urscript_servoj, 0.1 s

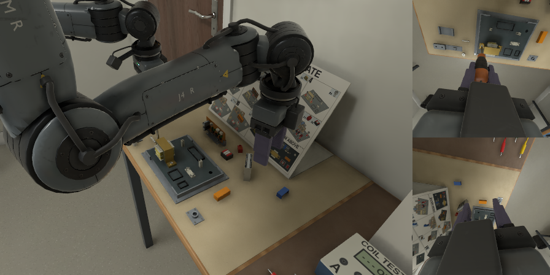R joints -2 8 -12 100 48 -100 36, 399 -270 233, 0 0 -100, -94 -33 0, 52. L joints -11 7 -30 105 -3 -92 30, 306 80 200, -1 1 -100, -7 -100 0, 28. Torso joints 783. Base. Camera 47 -577 630, 43 65 -63, 84 -55 0
servoj([-0.0391, 0.1345, -0.2030, 1.7510, 0.8296, -1.7416, 0.6234]) # right
rq_move(115) # right
servoj([-0.1989, 0.1155, -0.5311, 1.8333, -0.0502, -1.6143, 0.5274]) # left
rq_move(178) # left
set_torso([0.783])
set_base([0.000, 0.000, 0.0000])

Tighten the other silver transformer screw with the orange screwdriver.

servoj([-0.0393, 0.1355, -0.2035, 1.7521, 0.8297, -1.7428, 0.6240]) # right
servoj([-0.2098, 0.1112, -0.4942, 1.8324, -0.1715, -1.5937, 0.3414]) # left
rq_move(255) # left
